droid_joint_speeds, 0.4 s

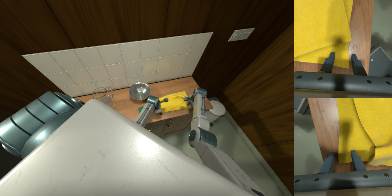R joints 38 -15 43 -11 -82 -123, 678 -65 815, 0 1 -100, 72 70 1, 40. L joints -1 -8 98 7 -83 -47, 499 138 817, 24 -25 -94, -72 -70 0, 40. Torso joints 895. Camera 114 37 1594, 48 29 -83, 52 -85 0

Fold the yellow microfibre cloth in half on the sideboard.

[0.01, 0.00, -0.01, 0.00, 0.00, 0.00, 0.70, 0.00, 0.00, 0.00, 0.00, 0.00, 0.00, 0.68, 0.000]
